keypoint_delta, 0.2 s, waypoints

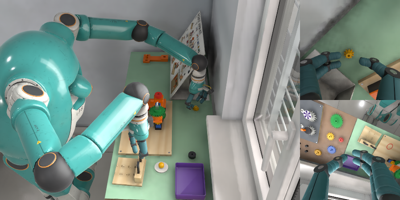R -54 851 753, 0 100 0, -35 0 94, 11, tips 0 -15 145, 12 13 146, -12 14 147. L 185 1082 1239, 0 100 0, -70 0 -71, 38, tips 0 29 129, 12 -27 130, -12 -27 131. Base. Camera 1114, -2 65 76, 100 3 0

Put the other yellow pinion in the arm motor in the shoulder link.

R500500500502500496499500504t500500500i500500500m500500500 L500500500499500498505499504t500500500i500500500m500501500 B500500500
